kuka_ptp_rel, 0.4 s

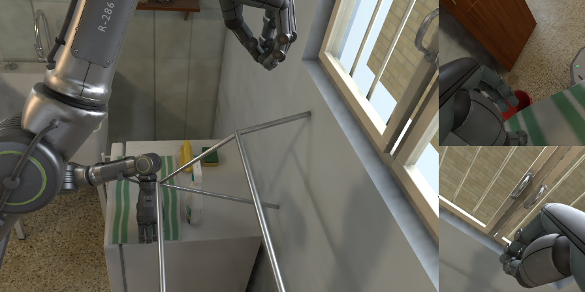R joints 139 13 20 10 -103 20, 668 3 920, 28 0 -96, 96 0 28, 0, tips 18 54 146, 27 61 150, 5 59 148, -15 61 145, -33 63 130. L joints 13 32 108 75 -102 -62, 484 310 41, 0 -4 -100, -1 100 -4, 39, tips 17 -27 148, 25 -84 149, 5 -85 149, -15 -85 145, -33 -88 130. Torso joints 807. Camera 502 -491 1190, 18 72 -67, 98 -15 11

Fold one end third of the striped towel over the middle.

R: GRIP(0.5)
L: PTP_REL {A1 -0.57, A2 -1.15, A3 -1.26, A4 -1.62, A5 0.19, A6 -1.94}
L: GRIP(39.6)
